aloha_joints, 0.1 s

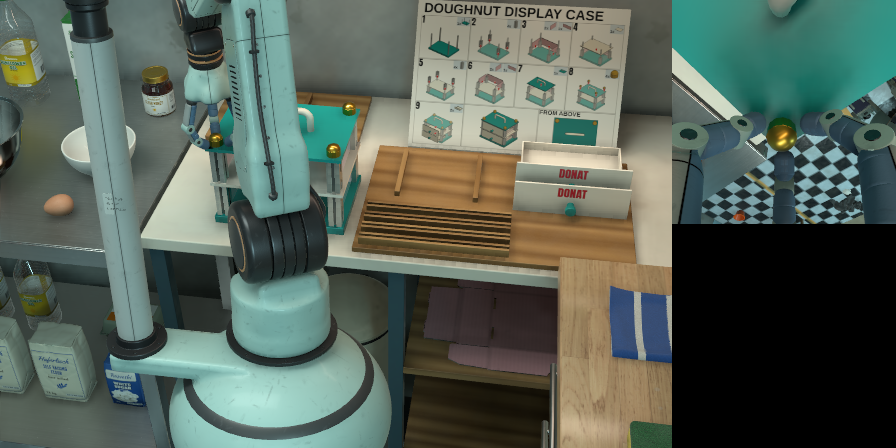R joints -31 6 116 -5 52 -166, 338 199 185, 0 0 -100, -95 -33 0, 33, tips 0 -25 145, 21 12 145, -21 12 146. Torso joints 280. Base. Camera -1022 -283 1088, 77 15 -61, 17 -99 -3
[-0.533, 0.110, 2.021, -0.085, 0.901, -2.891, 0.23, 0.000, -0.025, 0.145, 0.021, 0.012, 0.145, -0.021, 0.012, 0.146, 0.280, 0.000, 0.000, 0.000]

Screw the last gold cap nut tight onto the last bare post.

[-0.533, 0.110, 2.021, -0.085, 0.901, -2.890, 0.16, 0.000, -0.020, 0.144, 0.014, 0.008, 0.143, -0.014, 0.008, 0.144, 0.280, 0.000, 0.000, 0.000]
